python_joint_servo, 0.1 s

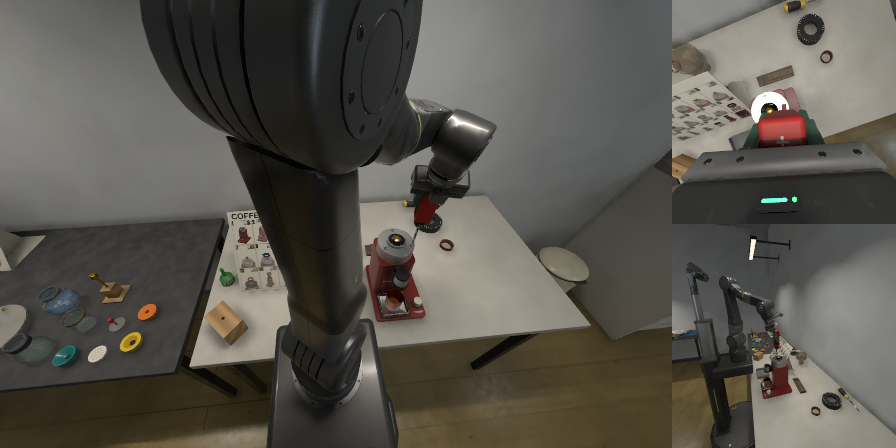R joints 39 6 101 10 54 -29, 348 -274 411, 35 -9 -93, -26 -97 0, 42. Torso joints 535. Base. Camera -90 -8 817, 69 -6 -72, -8 -100 0
arm.servo_j([0.679, 0.113, 1.765, 0.181, 0.935, -0.501])
arm.gripper.move(0.042)
torso.move(0.535)
base.move(0.000, 0.000, 0.000)

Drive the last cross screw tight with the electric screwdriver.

arm.servo_j([0.678, 0.113, 1.766, 0.181, 0.934, -0.500])
arm.gripper.move(0.032)
